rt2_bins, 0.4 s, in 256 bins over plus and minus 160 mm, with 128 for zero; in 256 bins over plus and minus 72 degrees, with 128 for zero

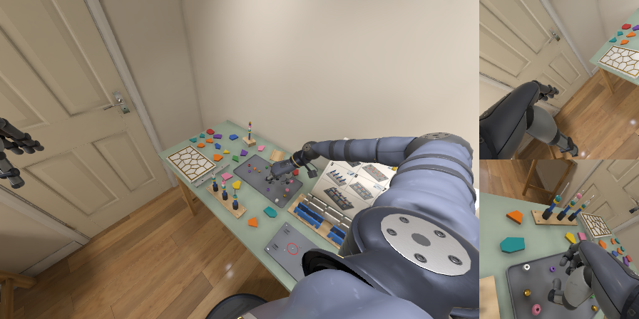R 429 -432 72, 0 0 -100, 54 84 0, 14, tips 18 27 106, 17 68 108, 6 43 74, -10 40 66, -22 39 59. L 549 216 439, 0 0 -100, -100 0 0, 96, tips 15 12 123, 21 -106 124, 4 -106 125, -13 -107 122, -28 -104 102. Base. Head -31 44. Camera 121 -43 671, 62 -37 -69, -51 -86 0

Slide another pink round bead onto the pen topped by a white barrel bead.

0 114 92 104 128 128 152 217 128 128 128 128 128 128 128 128 128 128 128 128 128 128 128 128 128 128 128 128 128 0 128 128 128 128 128 128 128 128 128 128 128 128 128 128 128 128 128 128 128 128
